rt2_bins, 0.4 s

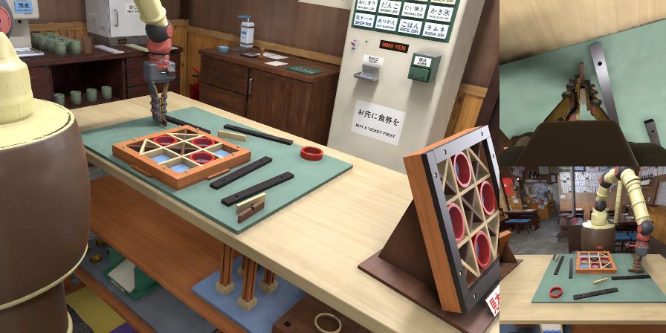R 609 198 44, 0 1 -100, 98 -20 0, 7. Base. Camera -249 -889 507, 71 56 -42, 65 -76 8

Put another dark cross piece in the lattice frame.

0 109 98 162 128 129 115 255 128 128 128
